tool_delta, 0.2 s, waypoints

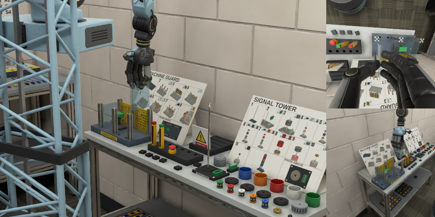R -102 526 2232, -9 99 12, -64 -15 75, 0, tips 0 -12 175, 30 9 177, 0 9 178, -30 9 177. Camera 802, 0 28 96, 100 0 0

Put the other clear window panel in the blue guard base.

R501498518500499500500t500522488i500489494m500486494r500490495
